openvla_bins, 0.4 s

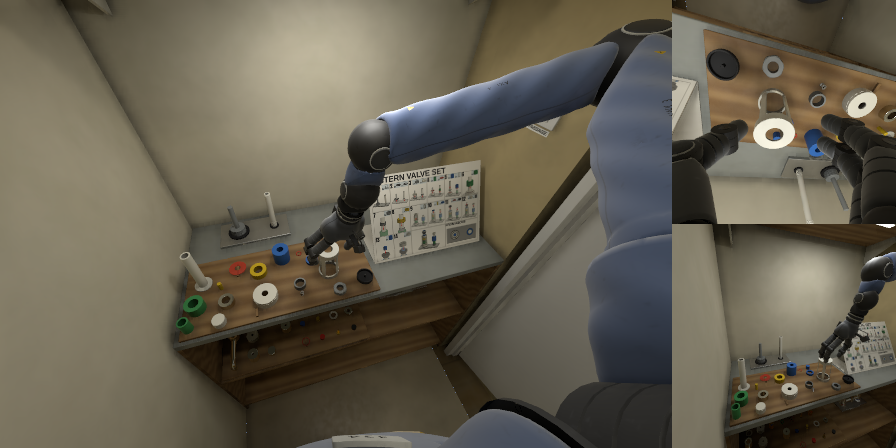R -13 74 722, -23 54 81, -89 23 -41, 87, tips 0 -56 177, 15 54 178, -15 54 178. Camera 1548, 0 -71 -70

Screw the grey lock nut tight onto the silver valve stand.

146 175 147 156 121 143 145 128 128 128 128 128 128 128 128 128
